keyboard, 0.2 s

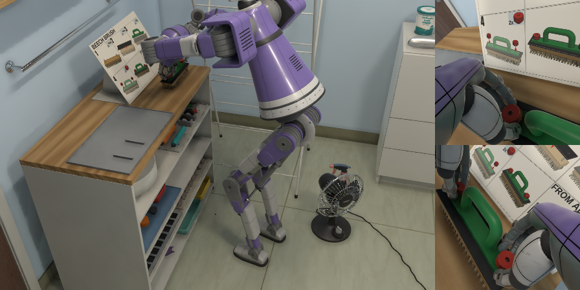R -205 1012 2106, 4 99 -16, -96 0 -27, 24, tips 15 26 124, 24 65 125, 6 66 125, -10 40 66. L -254 1013 1952, -9 99 14, 85 0 53, 24, tips 15 -28 124, 24 -66 125, 6 -68 125, -10 -40 66. Base. Camera 1081, -2 59 81, 100 3 0

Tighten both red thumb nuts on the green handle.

R> d1 e6 x5 thumb 0 3 0 index -1 -5 0 middle 0 -2 0 L> e6 x1 thumb 0 8 0 index -1 2 0 middle 0 4 0
